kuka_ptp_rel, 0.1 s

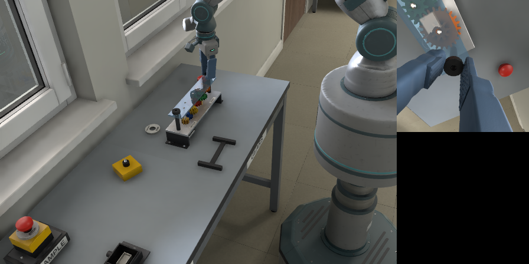R joints -20 37 105 -6 35 141, 559 178 130, 8 -3 -100, 90 -43 9, 26. Torso joints 170. Base. Camera -342 1108 858, 57 -55 -61, -73 -68 -8

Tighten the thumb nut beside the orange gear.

PTP_REL {A1 -0.02, A2 0.07, A3 -0.14, A4 -0.32, A5 0.53, A6 6.57}
GRIP(0.0)
